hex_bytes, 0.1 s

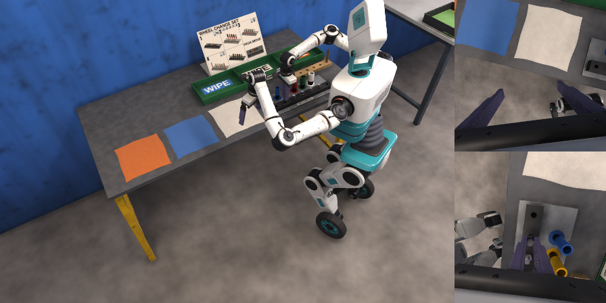R 217 1369 1568, 0 100 0, -46 0 89, 16. L 10 1245 1310, -16 98 13, 64 0 76, 128. Base. Camera 2264, -6 76 65, 100 8 0

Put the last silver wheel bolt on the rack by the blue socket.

8037FF819800800800FFF800800800800800800000800800800
